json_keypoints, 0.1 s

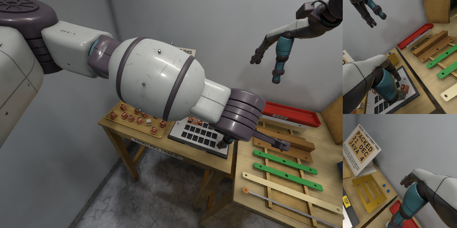R 685 -369 257, 0 0 -100, 100 0 0, 119, tips 21 -14 152, 30 130 154, 6 130 155. L 508 -213 79, 1 0 -100, -87 50 0, 18, tips 21 -31 153, 22 -85 155, 8 -54 93. Base. Head -3 46. Camera 244 -4 488, 70 -3 -72, -5 -100 0
{"right": {"points": [684.4, -369.2, 377.3, 615.0, -369.1, 257.2, 754.0, -369.1, 257.4], "thumb": [21.3, -13.5, 151.9], "index": [30.0, 129.6, 153.6], "middle": [5.7, 130.2, 154.5]}, "left": {"points": [507.2, -213.1, 199.0, 491.5, -203.1, 78.9, 524.7, -222.1, 79.0], "thumb": [21.1, -30.9, 153.1], "index": [22.4, -85.2, 155.1], "middle": [8.5, -54.1, 92.8]}, "base": [0.0, 0.0, 0.000], "head": [-0.050, 0.800]}

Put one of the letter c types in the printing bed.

{"right": {"points": [684.5, -368.9, 377.3, 615.1, -368.9, 257.2, 754.1, -368.9, 257.3], "thumb": [21.3, -13.4, 152.0]}, "left": {"points": [509.2, -212.3, 199.0, 493.9, -200.5, 78.9, 523.9, -225.1, 79.0], "thumb": [21.3, -29.9, 153.1], "index": [21.9, -85.7, 155.2], "middle": [8.4, -54.2, 93.1]}, "base": [0.0, 0.1, 0.000]}
